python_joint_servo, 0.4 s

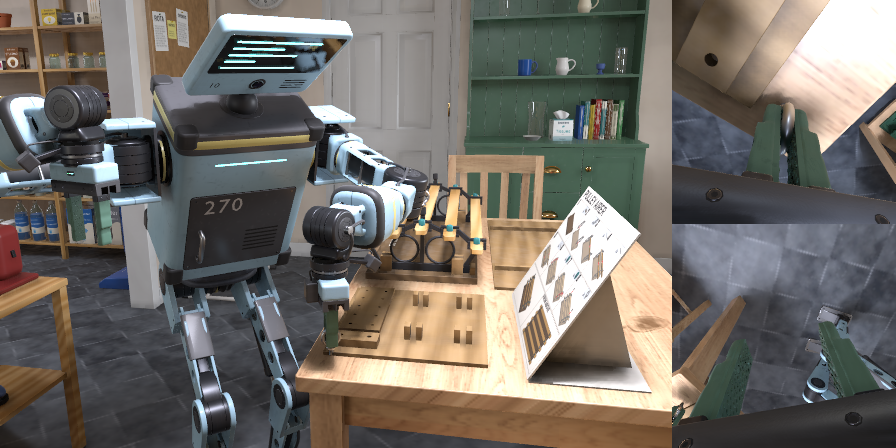R joints 119 75 -63 119 -78 112 -73, 403 -379 1007, 0 0 -100, -86 -50 0, 54. L joints 108 6 -85 72 77 -89 -43, 554 -13 794, 0 0 -100, 95 -32 0, 8. Torso joints 353. Base. Camera 1441 -499 1250, -85 48 -23, 49 87 -2
right.servo_j([2.071, 1.301, -1.094, 2.080, -1.354, 1.956, -1.279])
right.gripper.move(0.054)
left.servo_j([1.884, 0.097, -1.483, 1.250, 1.335, -1.557, -0.757])
left.gripper.move(0.008)
torso.move(0.353)
base.move(0.000, 0.000, 0.000)

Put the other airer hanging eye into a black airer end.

left.servo_j([1.998, 0.102, -1.388, 1.289, 1.415, -1.700, -0.734])
left.gripper.move(0.000)
